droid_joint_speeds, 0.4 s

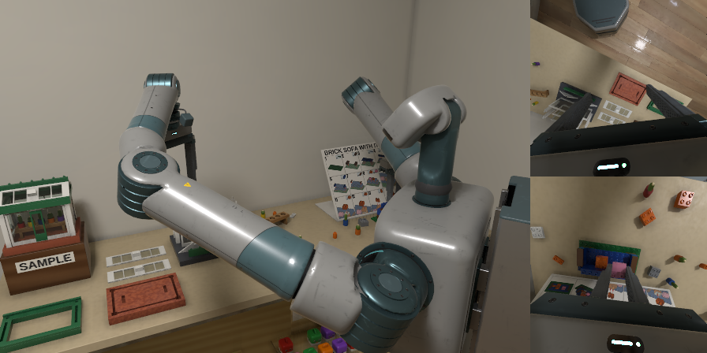R joints 125 28 111 95 -124 -55 -72, 331 -748 901, 0 0 -100, 55 83 0, 30. L joints 112 16 -83 67 105 -110 56, 668 82 1164, 0 0 -100, 0 100 0, 128. Torso joints 628. Base. Camera -84 763 1561, 53 -77 -35, -83 -55 -2

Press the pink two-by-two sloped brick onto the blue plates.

[-0.09, 0.07, 0.12, 0.01, 0.10, 0.11, -0.06, 0.84, 0.00, 0.00, 0.00, 0.00, 0.00, 0.00, 0.00, 0.00, 0.000, 0.000, 0.000, 0.000]
